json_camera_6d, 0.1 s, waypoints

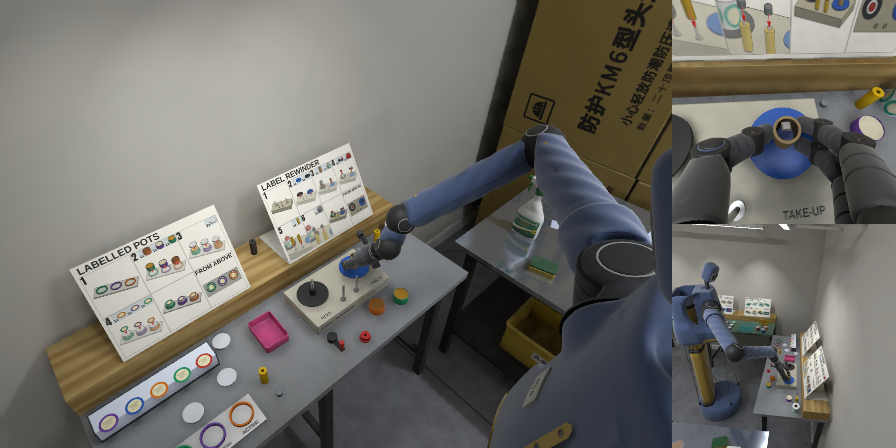R 67 128 1466, -33 23 92, 84 -37 40, 25, tips 0 -24 177, 15 24 178, -15 24 178. Base. Camera 1155, 0 -75 -66
{"arm": {"position": [0.067, 0.128, 1.466], "rotation": [-0.432, -0.899, 0.064, 0.838, -0.375, 0.397], "gripper": 0.025, "thumb": [0.000, -0.024, 0.177], "index": [0.015, 0.024, 0.178], "middle": [-0.015, 0.024, 0.178]}, "base": [0.000, 0.000, 0.000]}

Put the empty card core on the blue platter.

{"arm": {"position": [0.067, 0.128, 1.466], "rotation": [-0.435, -0.898, 0.068, 0.838, -0.377, 0.395], "gripper": 0.011, "thumb": [0.000, -0.019, 0.176], "index": [0.015, 0.022, 0.177], "middle": [-0.015, 0.019, 0.177]}, "base": [0.000, 0.000, -0.001]}
